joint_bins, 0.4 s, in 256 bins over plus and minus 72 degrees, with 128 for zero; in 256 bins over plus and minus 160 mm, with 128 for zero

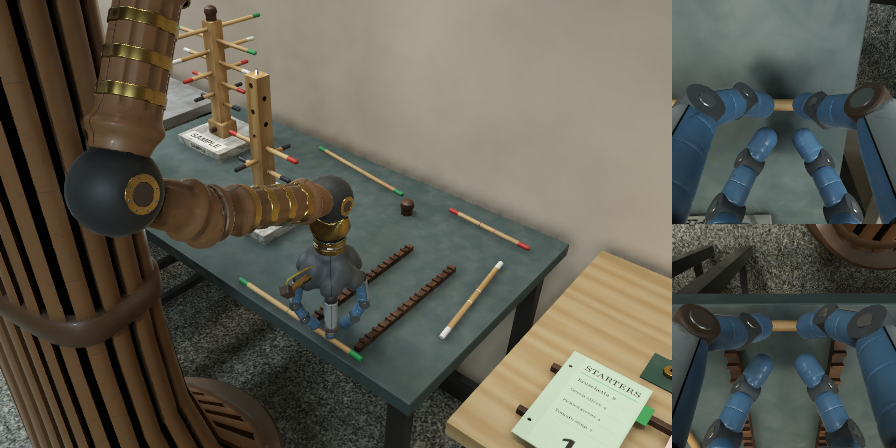R joints -12 -43 20 110 14 -69 -43, 180 -371 815, 0 0 -100, 82 58 0, 36, tips 0 -28 179, 28 0 179, 0 28 179, -28 0 179. L joints -82 -33 80 74 34 -71 -65, 462 560 804, 0 0 -100, -55 84 0, 28, tips 0 24 179, 25 0 178, 0 -23 178, -25 0 179. Torso joints 657. Camera -573 -857 1657, 70 44 -56, 53 -84 1

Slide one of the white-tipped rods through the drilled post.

128 128 128 128 128 128 128 47 128 128 128 128 128 128 128 128 128 128 128 128 123 128 131 121 129 133 127 27 128 129 129 131 128 130 128 124 130 126 128 130 128
